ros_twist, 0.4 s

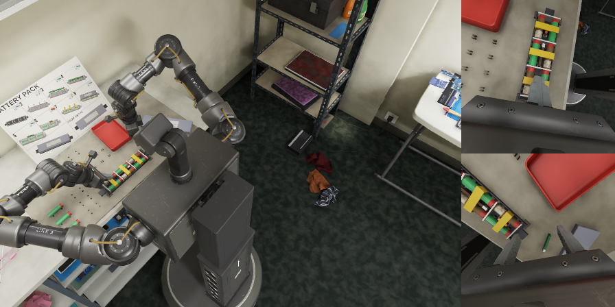R 482 -132 942, 0 0 -100, 84 -54 0, 74. L 433 79 927, -2 -53 -85, -100 4 0, 0. Base. Camera -391 322 2172, 33 -43 -84, -79 -61 0

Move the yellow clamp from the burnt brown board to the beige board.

right_twist: {linear: {x: -0.062, y: 0.167, z: 0.000}, angular: {x: 0.00, y: 0.00, z: 0.70}}
right_gripper: {position: 0.074}
left_twist: {linear: {x: 0.000, y: 0.000, z: 0.000}, angular: {x: 0.00, y: 0.00, z: 0.00}}
left_gripper: {position: 0.000}
cmd_vel: {linear: {x: 0.000, y: 0.000}, angular: {z: 0.000}}
